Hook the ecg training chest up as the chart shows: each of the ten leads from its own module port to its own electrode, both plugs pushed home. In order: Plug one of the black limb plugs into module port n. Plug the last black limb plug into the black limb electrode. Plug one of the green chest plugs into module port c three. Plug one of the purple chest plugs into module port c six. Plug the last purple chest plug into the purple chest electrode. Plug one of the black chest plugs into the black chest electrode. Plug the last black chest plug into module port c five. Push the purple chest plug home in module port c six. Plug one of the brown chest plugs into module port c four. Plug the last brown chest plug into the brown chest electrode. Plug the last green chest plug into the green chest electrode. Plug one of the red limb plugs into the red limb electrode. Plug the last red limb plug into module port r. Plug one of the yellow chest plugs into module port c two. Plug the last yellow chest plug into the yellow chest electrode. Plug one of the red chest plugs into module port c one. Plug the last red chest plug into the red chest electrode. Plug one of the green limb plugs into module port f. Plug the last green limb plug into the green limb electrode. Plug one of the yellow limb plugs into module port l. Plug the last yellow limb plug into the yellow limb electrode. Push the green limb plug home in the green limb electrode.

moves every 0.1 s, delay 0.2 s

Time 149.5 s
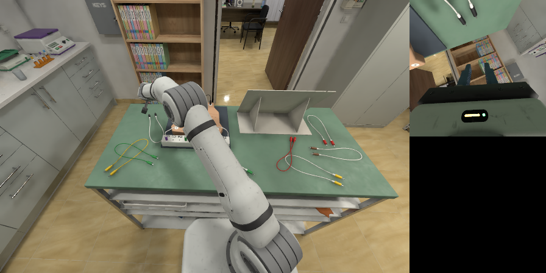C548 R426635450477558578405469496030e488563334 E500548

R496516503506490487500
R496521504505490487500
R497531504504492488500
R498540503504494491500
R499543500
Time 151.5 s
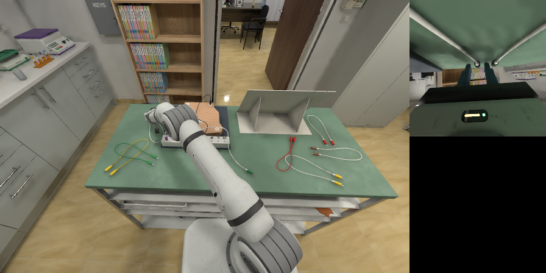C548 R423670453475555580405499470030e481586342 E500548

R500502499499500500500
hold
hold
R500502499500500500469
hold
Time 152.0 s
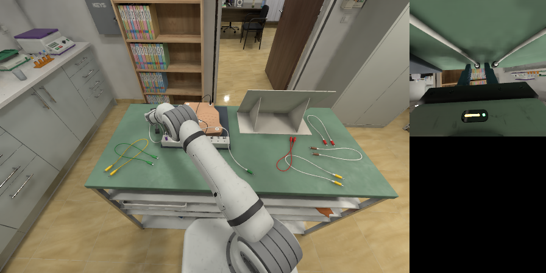C548 R423671453474555579405499470030e481586342 E500548

hold
hold
hold
hold
hold
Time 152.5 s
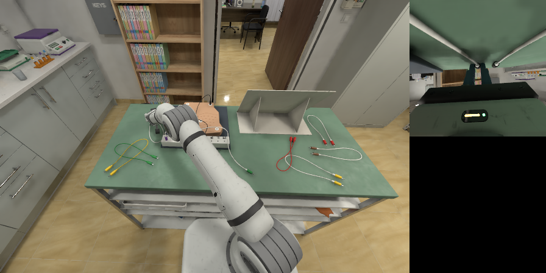C548 R423671453474555580405499470012e481586342 E500548

hold
R501491498
R502479496
R505461494
R508453491499501501500
R509453490498503503500
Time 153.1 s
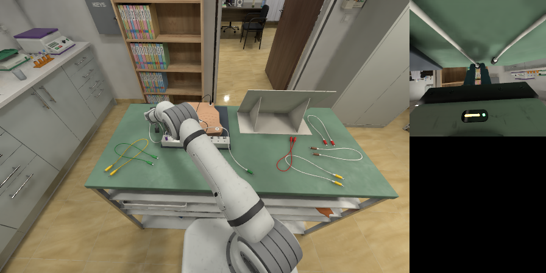C548 R423667452474555579405499469011e482582341 E500548

R508461490498506505500
R508476493497509509500
R507490496495512512500
R507496498495513513500
R507497497496513513500
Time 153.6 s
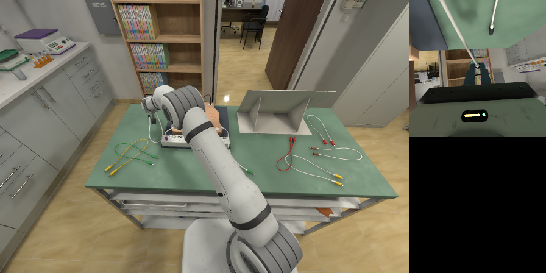C548 R427646448476555580403490478011e487565335 E500548

R508496496496513512500
R508496497495513512500
R508498497495514513500
R509499497496514513500
R509497497496513513500
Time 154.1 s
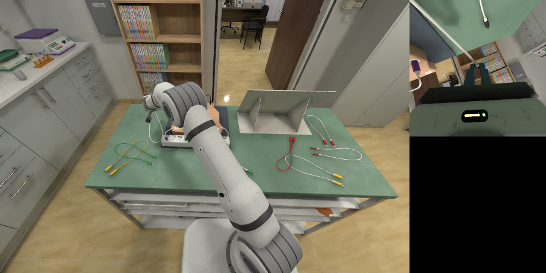C548 R431645445482557580406466503011e488562333 E500548

R509496498496513513500
R509497498496514513500
R508498498497514513500
R508497498497513513500
R508497498496513512500
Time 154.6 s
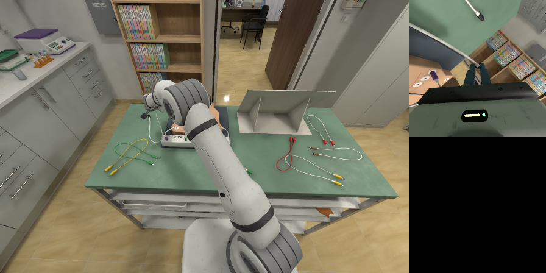C548 R436644443488560579421445529011e489559332 E500548

R509497497496514512500
R509497497497514513500
R509497497497514513500
R509498497497514513500
R508498497497514512500
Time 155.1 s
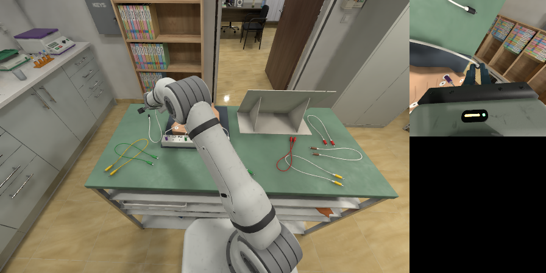C548 R439643441493562578447431550011e490557331 E500548

R508497497497514512500
R508496497497514513500
R508496497497514513500
R508497497498514512500
R509498497498514512500
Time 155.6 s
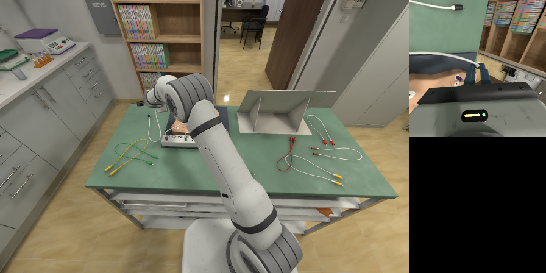C548 R443642440498565576479426564011e491555330 E500548

R509498497497514512500
R509497498497514513500
R509496498498514513500
R509496497498514512500
R508497497498514512500
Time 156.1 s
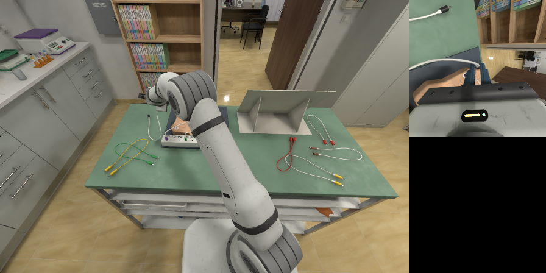C548 R446641438502569573511427568011e493552329 E500548

R508498497498515512500
R508498497498515512500
R508497497498515512500
R508497498498515512500
R508498498498515511500
